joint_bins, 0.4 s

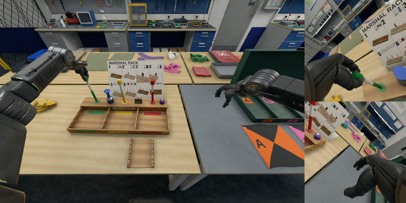R joints 108 74 -112 109 -110 54 -138, 536 -347 241, 0 0 -100, 100 1 0, 60, tips 12 3 104, 20 76 105, 5 75 105, -9 34 55, -18 32 50. L joints 85 41 -75 47 67 -60 21, 714 401 259, 1 1 -100, -98 -22 -1, 17, tips 12 -22 104, 20 -49 105, 5 -53 105, -9 -36 47, -18 -35 43. Torso joints 763. Base. Head 0 45. Camera 136 0 635, 70 0 -71, 0 -100 0

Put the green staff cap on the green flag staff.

128 128 128 128 128 128 128 191 128 128 128 128 128 128 128 128 128 128 128 128 128 128 128 126 130 128 132 127 129 130 8 128 128 128 128 128 128 128 128 128 128 128 128 128 128 128 128 128 128 128 128 128
